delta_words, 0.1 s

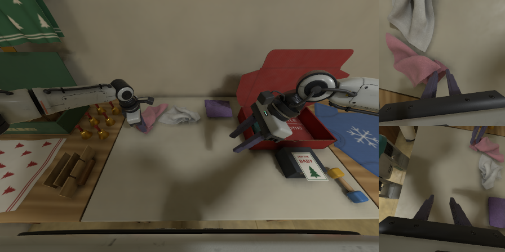R 170 392 252, -42 91 1, 1 -1 100, 51. L -242 514 424, -2 99 16, 27 16 -95, 26. Base. Head 0 50. Camera 551, 0 77 64, 100 0 0

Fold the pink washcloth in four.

R right 0 tipaway 0 L down 4 near 2 tipnear 1 ccw 6 B500500500 E500500
